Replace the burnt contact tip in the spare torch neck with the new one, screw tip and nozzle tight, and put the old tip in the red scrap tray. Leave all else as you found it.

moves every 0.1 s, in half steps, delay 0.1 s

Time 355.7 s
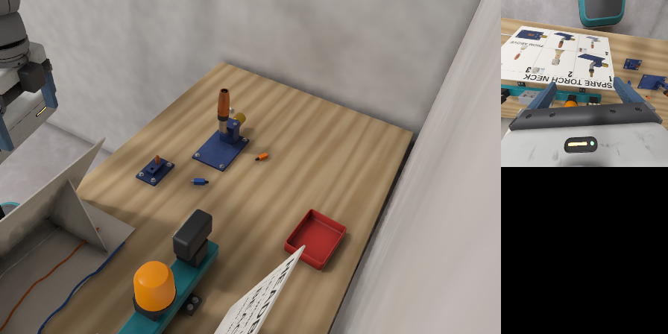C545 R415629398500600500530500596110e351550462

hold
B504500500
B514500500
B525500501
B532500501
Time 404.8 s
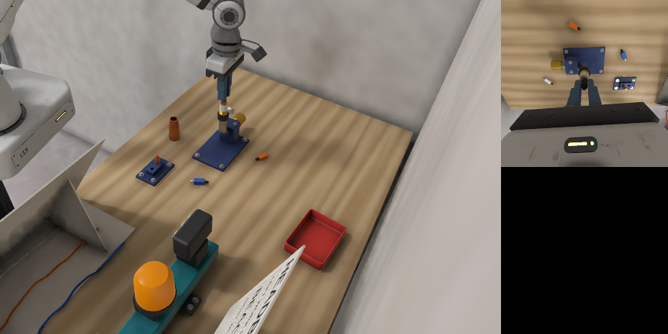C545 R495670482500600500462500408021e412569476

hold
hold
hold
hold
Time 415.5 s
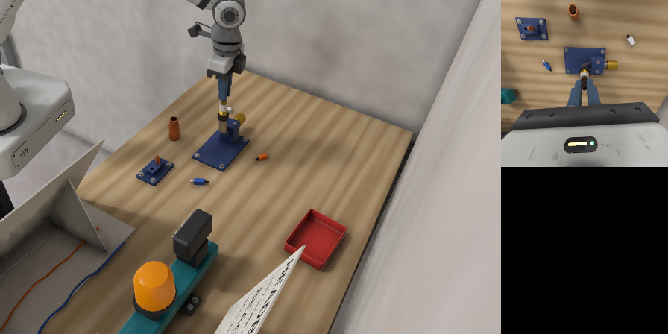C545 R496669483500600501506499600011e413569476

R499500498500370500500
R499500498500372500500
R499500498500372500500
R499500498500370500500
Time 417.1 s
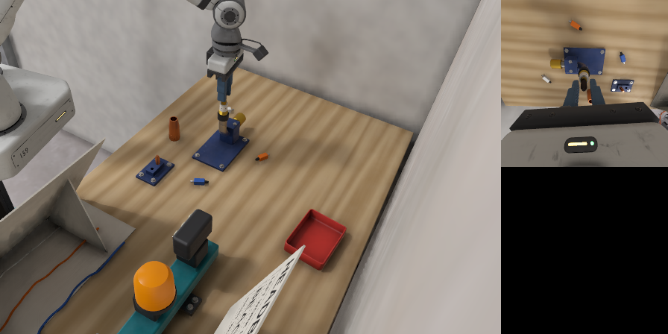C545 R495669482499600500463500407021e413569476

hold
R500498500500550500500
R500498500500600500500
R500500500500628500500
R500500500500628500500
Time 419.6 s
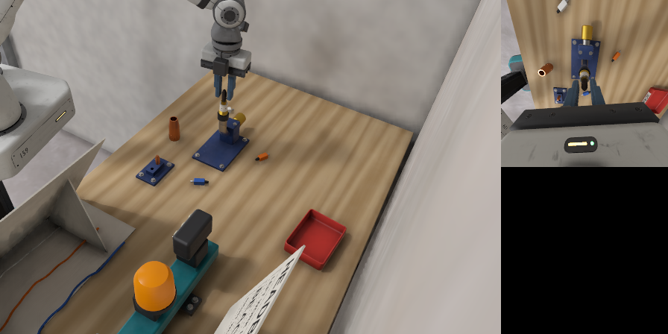C545 R496669482500600500585500447021e413569476

R498500501500580500500
hold
hold
hold
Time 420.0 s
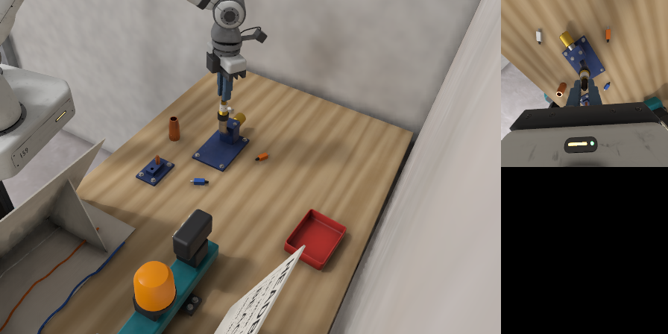C545 R495669482500600500551500414011e413569476

R500498500500500500500
R500498500500492500500
R500498500500450500500
R500498500500404500500
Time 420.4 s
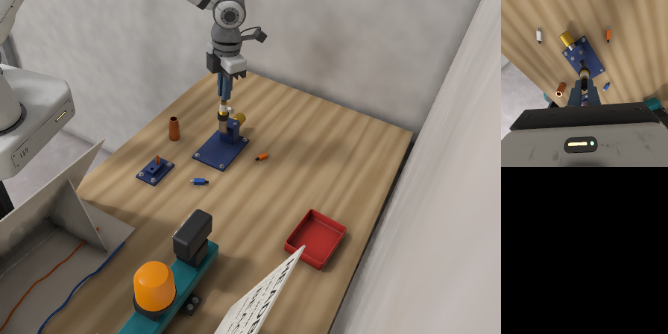C545 R496669483500600500561500421011e413569476

R500498500500378500500
R500496500500372500500
R500496500500372500500
R500496500500370500500
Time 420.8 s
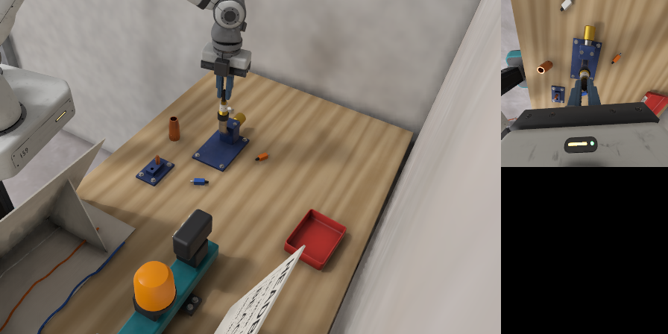C545 R496669483500600500600500506011e413569476

R500496500500370500500
R500498500500370500500
R500498500500372500500
R500498500500372500500
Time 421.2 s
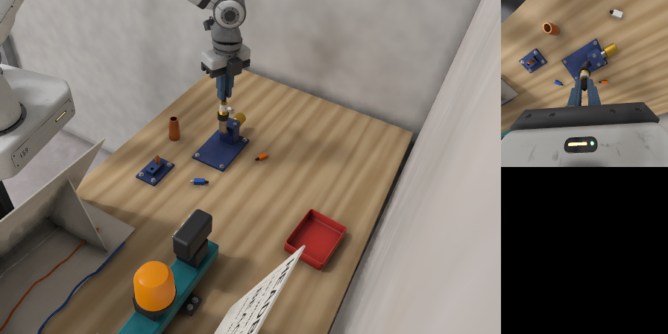C545 R496669483500600500566500575011e413569476

R500498500500372500500
R500498500500370500500
R500500500500370500500
R500500500500370500500
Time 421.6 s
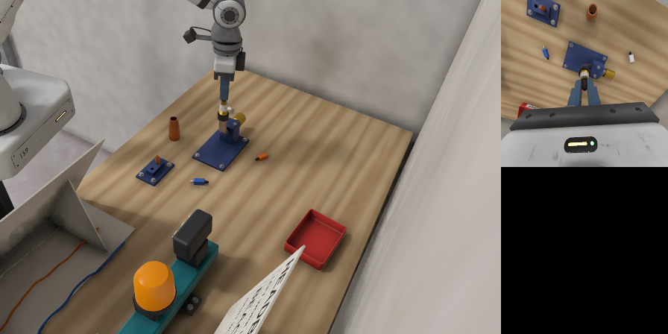C545 R495669483500600500483500599011e413569476

R500498500500372500500
R500496500500372500500
R500496500500370500500
R502494499500370500500
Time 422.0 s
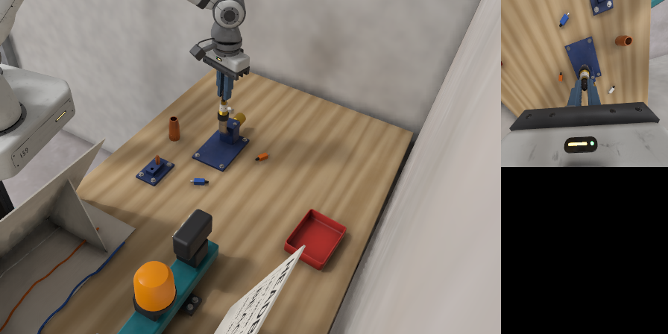C545 R495669483500600500408500538011e412569476

R500494497500370500500
R499492498500372500500
R499492498500372500500
R499490498500372500500
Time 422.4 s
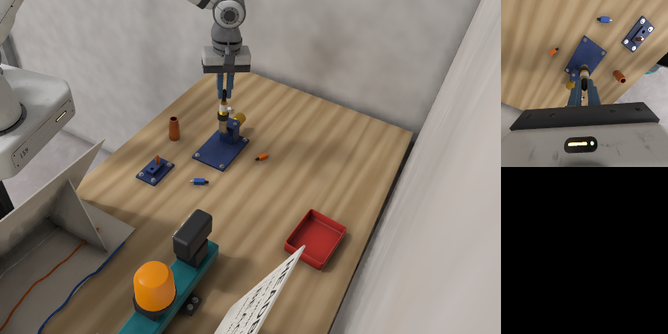C545 R495669483499600500412500453011e412569476

R499492498500370500500
R499492498500378500500
R499494498500420500500
hold
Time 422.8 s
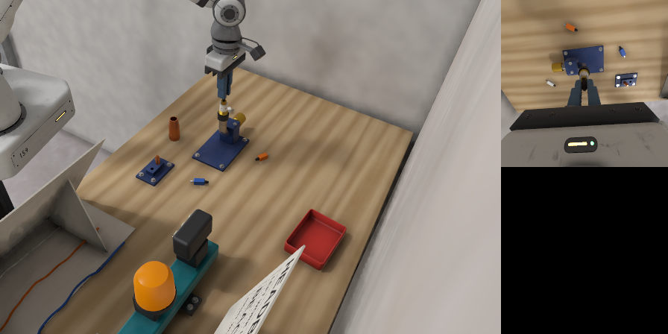C545 R495668482500600500460499408011e412569476

R500500500500494500500
hold
hold
R500490500
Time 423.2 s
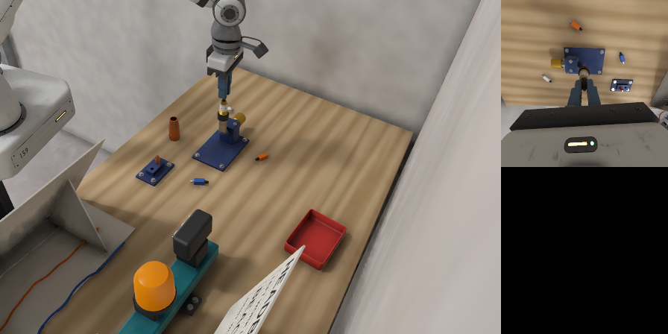C545 R495668482499600500463499407011e412569476

R500476497
R511456487500502497500
R523450471498502494500
R547468442496504488500
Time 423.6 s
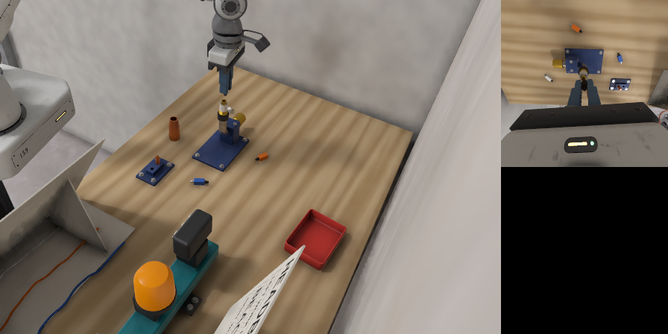C545 R497661480502600499462500408011e411568475

R567494415494506485500
R578512396494506482500
R580514392493506480500
R580512392495506479500
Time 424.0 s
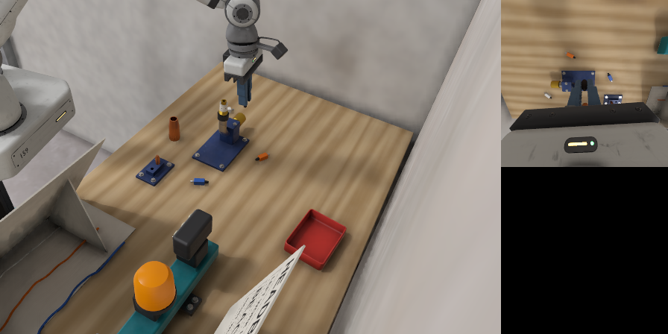C545 R514662459514599495458501409011e417572468

R582514391495506479500
R586516393495506479500
R585516396494506477500
R583514403494506477500
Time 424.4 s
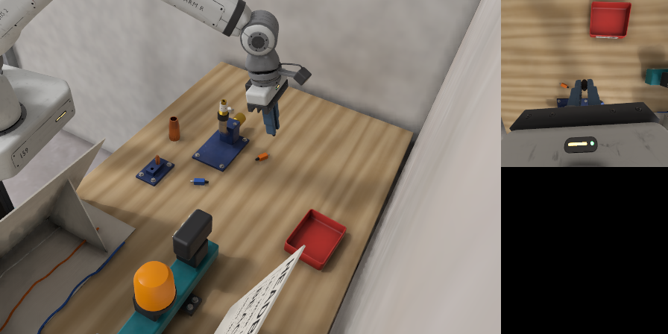C545 R530665438527596491455505411011e425582459

R580518405495506479500
R575530406495506479500
R569542408495506479500
R563560417496506481500
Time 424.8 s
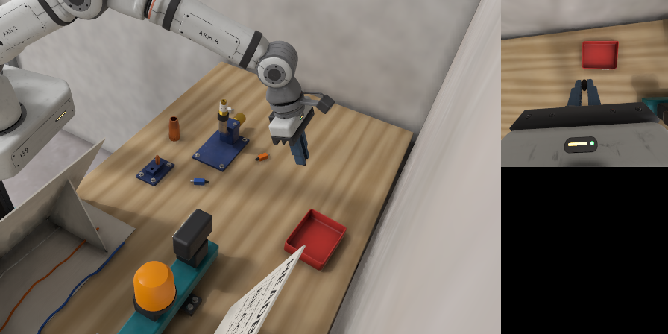C545 R543670421538592487452508413011e433595451

R558574426497504482500
R550588436497504485500
R544590448497504490500
R533582464499502491500
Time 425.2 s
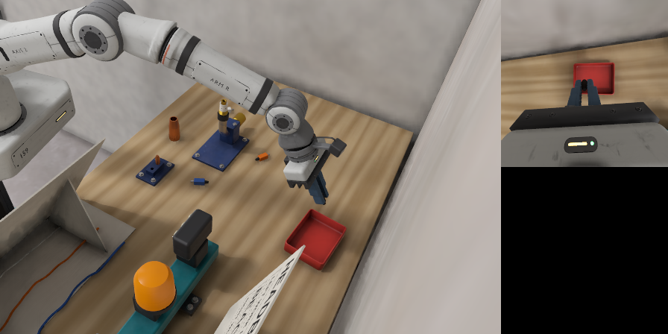C545 R554686408546588485450511414011e441612444

R522570476
R512550486499500496500
R507536493
R503520498
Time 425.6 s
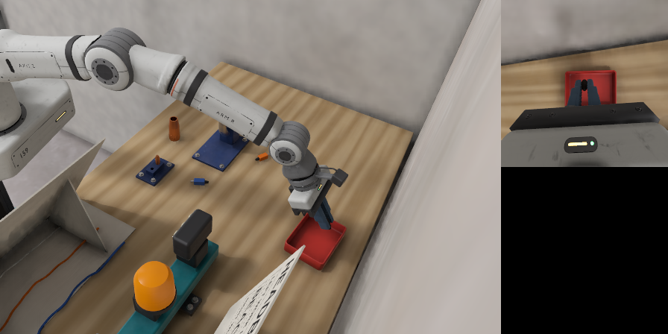C545 R557698404548586484450512414011e443623441

R502506499499500498500
hold
R498498501
hold
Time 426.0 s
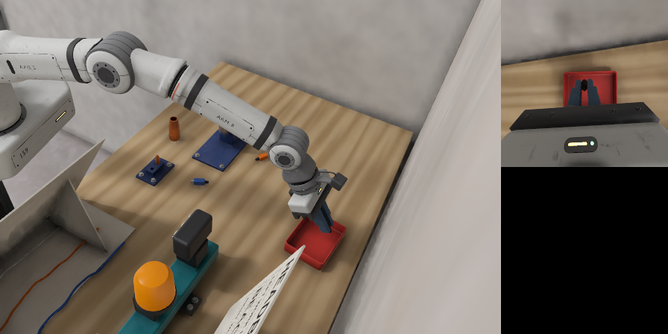C545 R557698404549586484450512414011e443623441

hold
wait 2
R500512500
R500528500
R500542500
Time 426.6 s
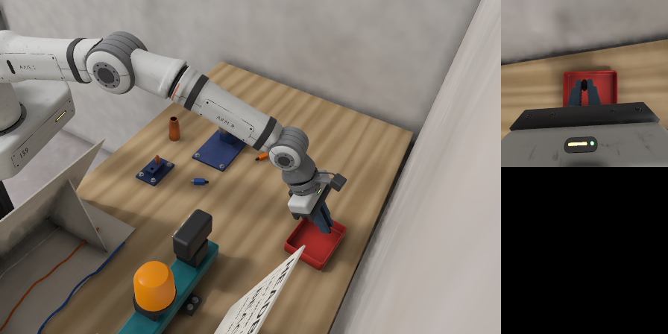C545 R557702404548586484450512414011e444625441

R500546500
R500540500
R499530498
R499516498
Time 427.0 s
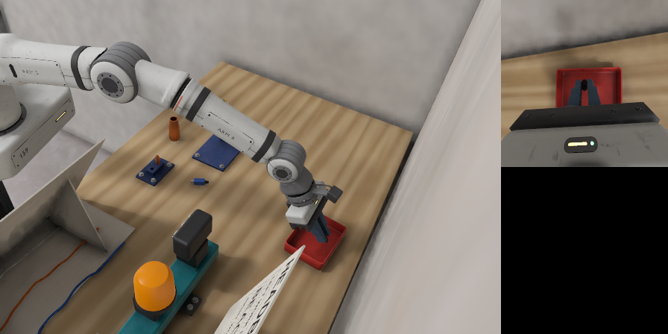C545 R557710404549586484450512414011e445630441

hold
hold
hold
R500498500500500500517
hold
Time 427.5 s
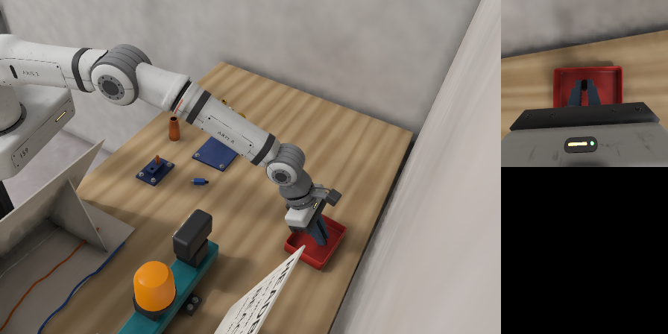C545 R557710404549586484450512414013e445630441

hold
hold
hold
hold
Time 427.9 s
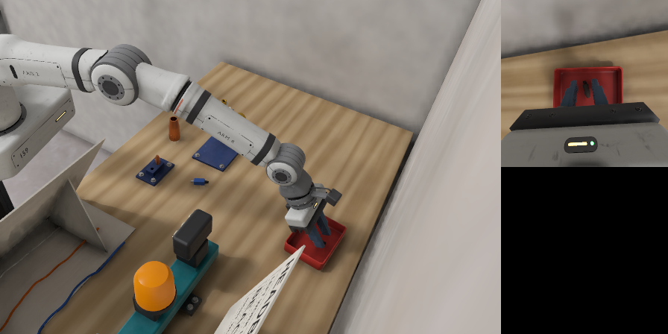C545 R557710404549586484450512414028e445630441

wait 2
R501480502
R500456503
R489422505
R476400508
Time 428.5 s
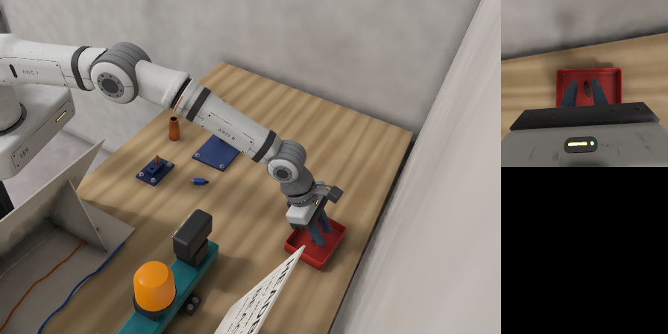C545 R557704405549586484450512414028e444624441

R461384518
R448384530
R435392540502500503500
R426402544502500506500
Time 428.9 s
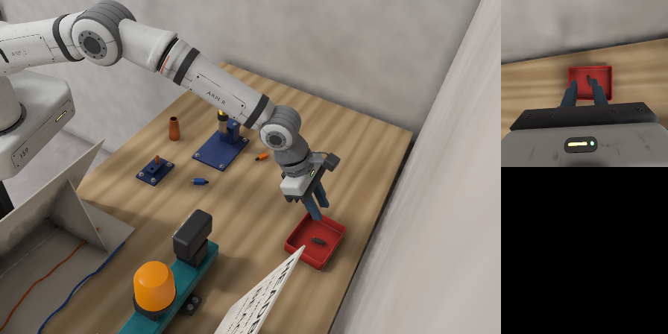C545 R549682409549586484450512414028e435599445

R410424553503502510500
R395446564505502514500
R384474565506500518500
R379492561508500521500
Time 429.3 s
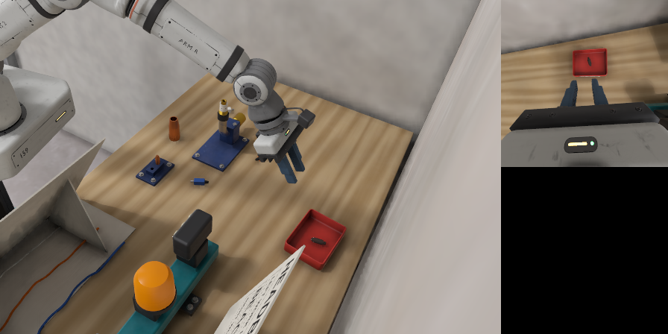C545 R530668420543589485449511415028e421579452

R377504562509500523500
R375506566509500523500
R371506571506500523500
R372506573506500523500
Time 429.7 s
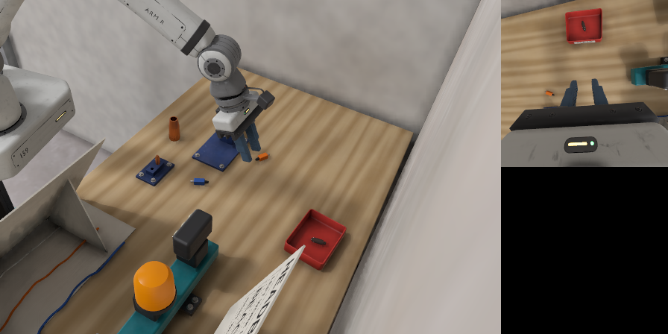C545 R506668432530595490448508415028e407566458

R376504570506500523500
R380502562509502523500
R378502564509502523500
R377508565506500523500
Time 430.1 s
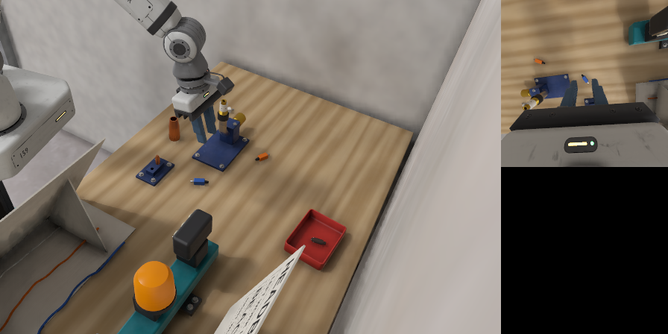C545 R481669445517598494446504416028e394558463

R383526563506500523500
R395546556507500520500
R424574545506500515500
R452590532504500512500
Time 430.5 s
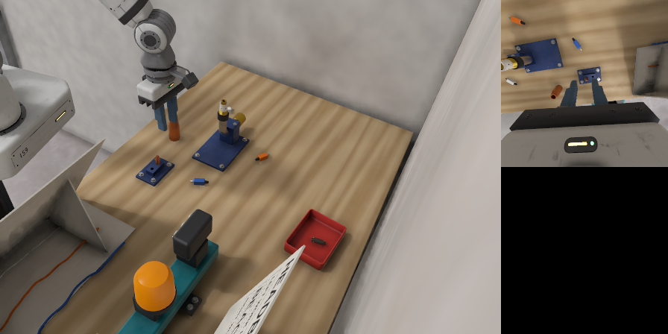C545 R458677458503600499446500416028e389555467

R477594516
R492582506
R497560500
R500540497
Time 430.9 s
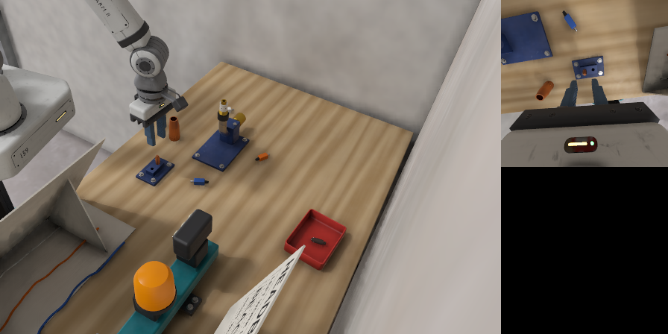C545 R454694460499600500446499416028e400561466

R502520499
R500508500
hold
hold
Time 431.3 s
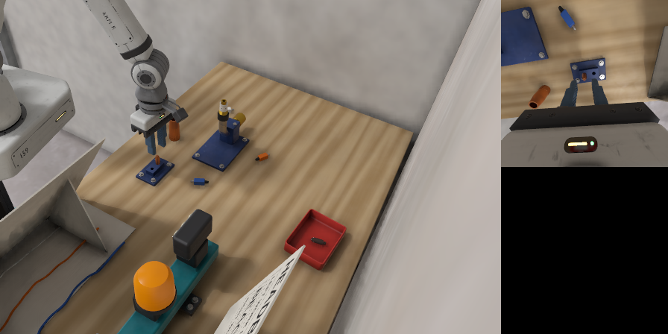C545 R455696460499600500446499416028e402562466

hold
R500512500
R498528501
R497542500
R496544501
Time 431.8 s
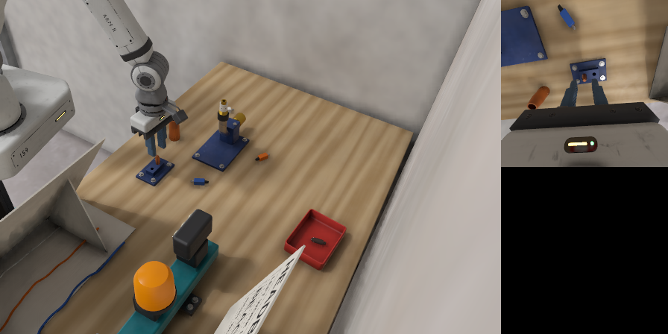C545 R455700460499600500446499416028e405564465

R496538501
R497530502
R498516501
hold
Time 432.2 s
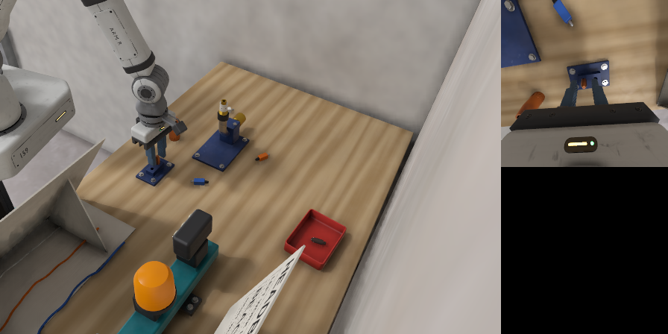C545 R454707460499600500446499416028e410567465

R500500500
R500500500500500500473
hold
hold
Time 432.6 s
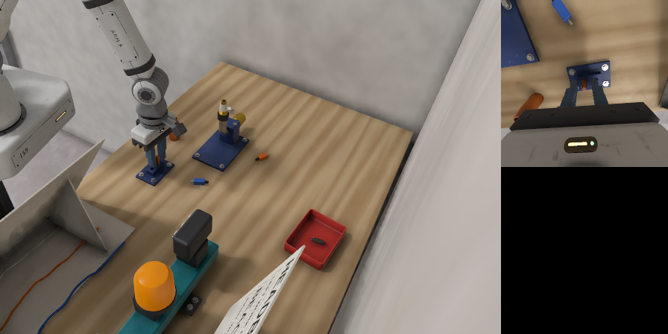C545 R454707460499600500446499416024e410567465

hold
hold
hold
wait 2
R500486500
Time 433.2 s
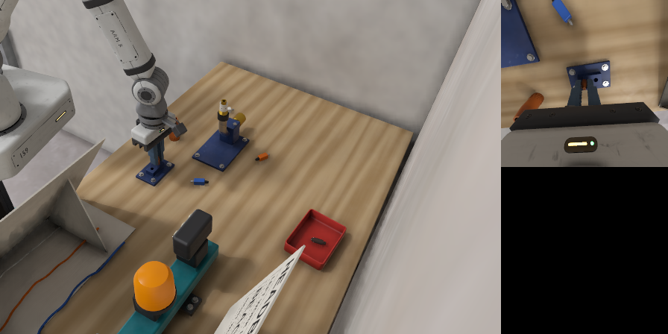C545 R454707460499600500446499416010e410567465

R500468500
R500446500
R497430500
R500408500
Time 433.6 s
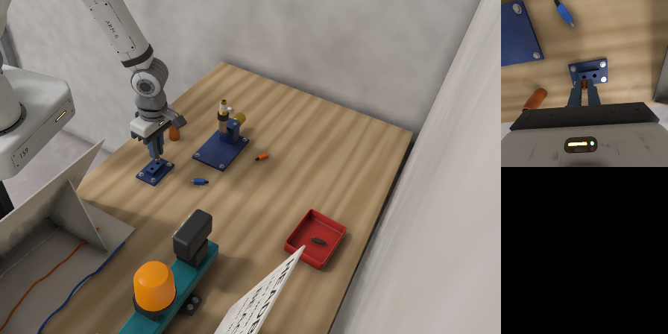C545 R454696460500600500446499416010e403562466

R501388502
R502378503
R506380505500498500500
R525388514500496500500
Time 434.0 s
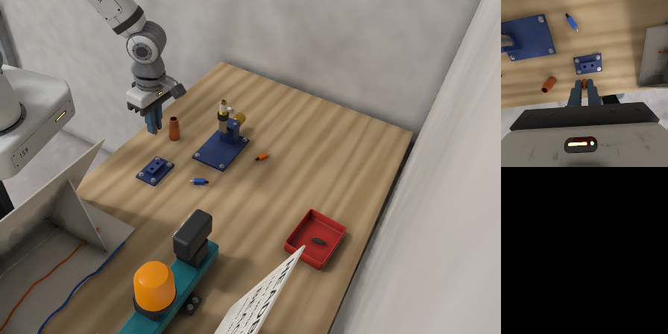C545 R455672461500600500446500416010e386554468

R552396527500494500500
R579420541501490502500
R594448551501488502500
R604478555501486502500
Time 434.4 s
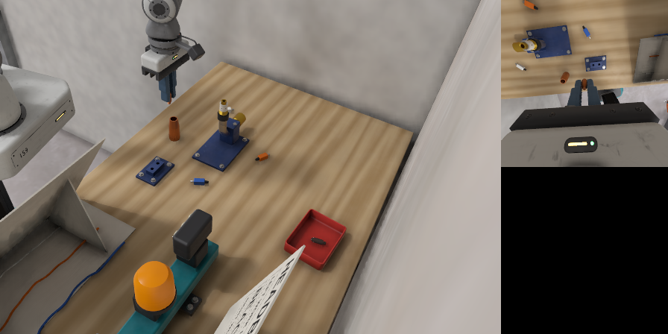C545 R468658468499600500451499413010e387555470

R607492556500486500500
R602500552500486500500
R591504547500488497500
R570518536500490497500
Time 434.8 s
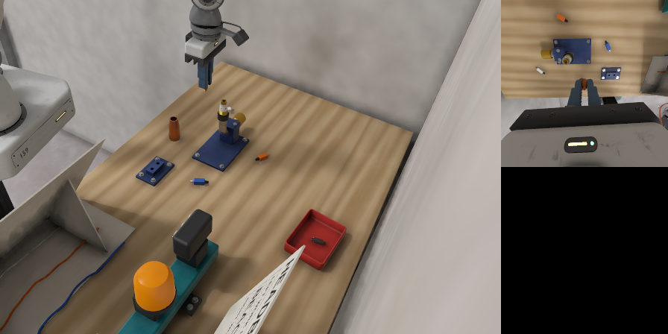C545 R490658479499600499460499408010e403562474

R552532524
R529536513
R513530508502498499500
R500518503
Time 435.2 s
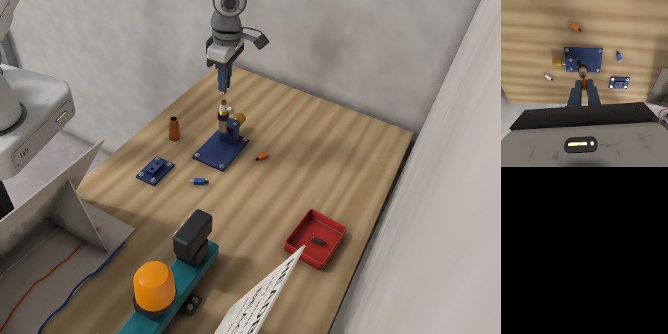C545 R495664482500600500462500407010e410568476

hold
hold
R500498500
hold
hold
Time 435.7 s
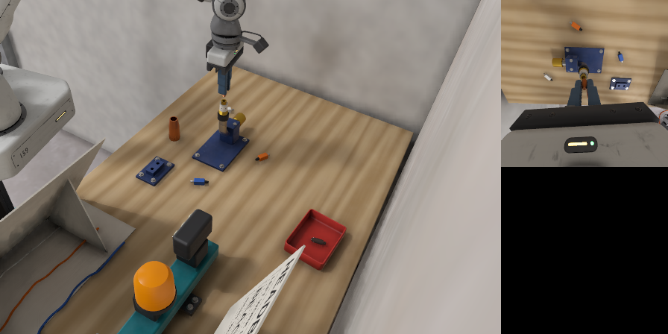C545 R495664482500600500462500407010e411568476

hold
R500508503
R498514504
R498518504
R500516503
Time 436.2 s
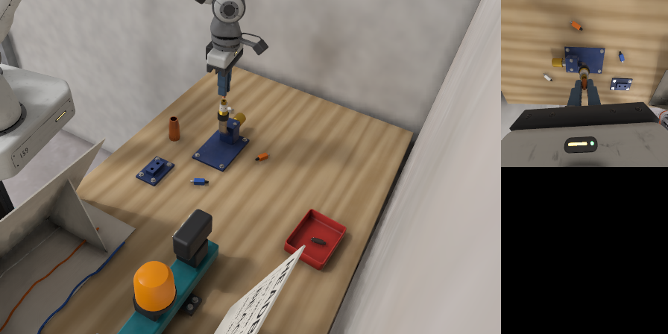C545 R495667483500600500463500407010e411568476

R500514500
R500510500
R500506500
R498506501500508500500
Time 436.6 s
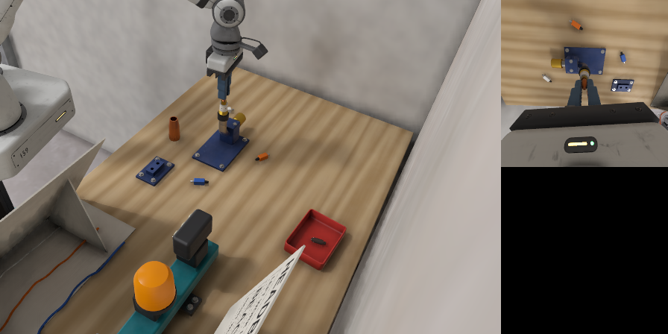C545 R495669483500600500463500407010e412569476

R498506501500550500500
R500506503500596500500
R501506502500624500500
R503506500500630500500
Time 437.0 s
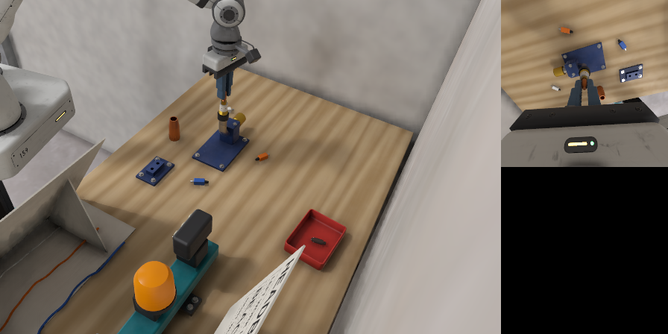C545 R495669483500600500420500439010e412569476

R503506500500630500500
R503506500500630500500
R503506500500630500500
R503506498500630500500
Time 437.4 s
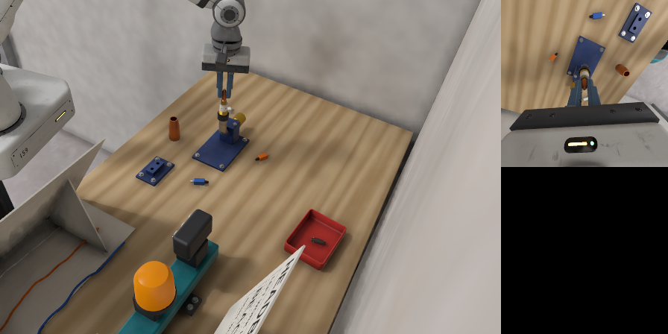C545 R495669483500600500406500534010e413569476

R503506498500630500500
R502508496500630500500
R502508496500630500500
R501508494500632500500
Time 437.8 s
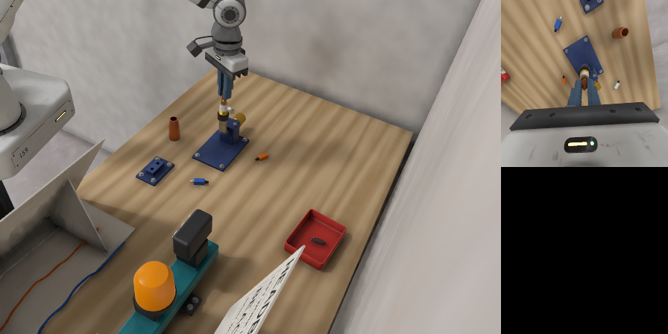C545 R496669483500600500468500595010e413569476

R499508496500632500500
R499508496500630500500
R498508494500630500500
R496508495500630500500
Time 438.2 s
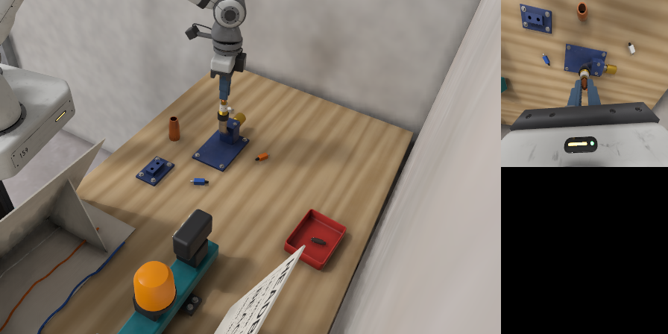C545 R496669483500600500544500590010e413569476

R496508495500630500500
R496508495500630500500
R495508496500632500500
R495508496500632500500
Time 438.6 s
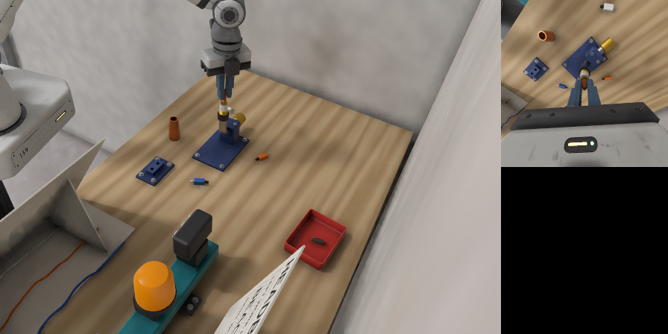C545 R496669482501600500598499522010e412569476

R496508498501630502500
R494508499501630502500
R496508501501630502500
R496506501500622500500
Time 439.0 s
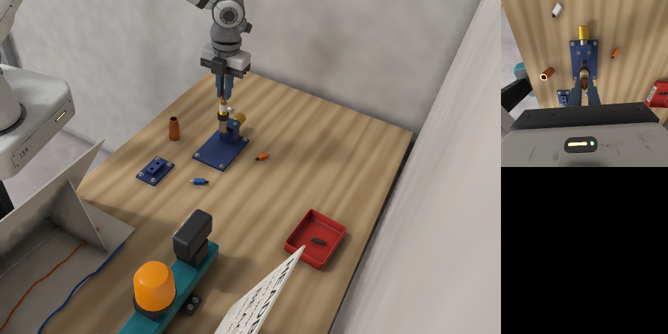C545 R495669482501600500578499438010e412569476

R497502500500580500500
R497496500501536502500
R497494500
hold
